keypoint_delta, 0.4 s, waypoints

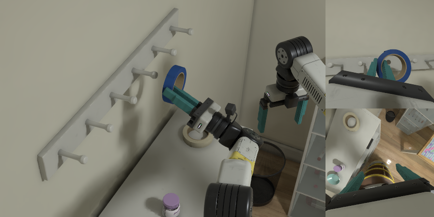R 346 1125 1157, 0 100 0, 95 0 30, 110. L 20 1007 1167, -80 -33 50, 43 26 87, 19. Camera 1427, 0 68 74, 100 0 0

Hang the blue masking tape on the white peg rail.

R500500500 L442502529493495485509504517
